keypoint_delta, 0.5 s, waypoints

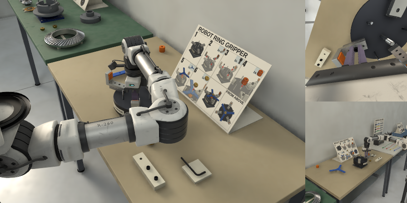R -59 670 886, 1 100 0, 13 0 99, 12. Base. Camera 796, 0 61 80, 100 -1 0

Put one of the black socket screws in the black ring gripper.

R500499499471500507529499496 B500500500
